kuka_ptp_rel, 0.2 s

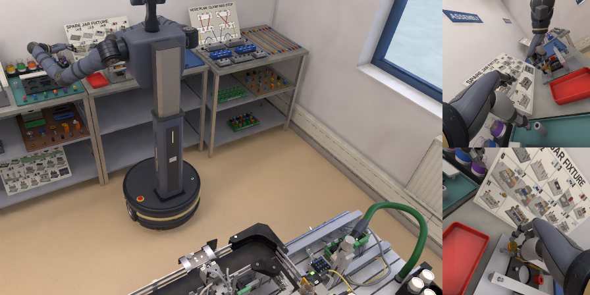R joints 84 -1 -102 87 -133 81 -81, 528 115 90, 1 0 -100, 100 -4 1, 3, tips 3 34 125, 27 60 126, 7 45 69, -10 41 62, -21 40 57. L joints 38 39 -6 63 102 -91 -76, 581 328 143, 15 -48 -86, -25 83 -50, 96, tips 15 12 123, 21 -106 124, 4 -106 125, -13 -107 122, -28 -104 102. Torso joints 732. Base. Camera -1597 701 1247, 61 -45 -65, -53 -84 8

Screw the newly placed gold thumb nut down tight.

R: PTP_REL {A1 -0.01, A2 -0.02, A3 -0.03, A4 0.07, A5 -0.03, A6 0.06, A7 0.08}
R: GRIP(0.3)
R: SET_thumb({thumb_x 2.7, thumb_y 0.1, thumb_z -0.7})
R: SET_index({index_x -3.8, index_y 1.4, index_z 0.3})
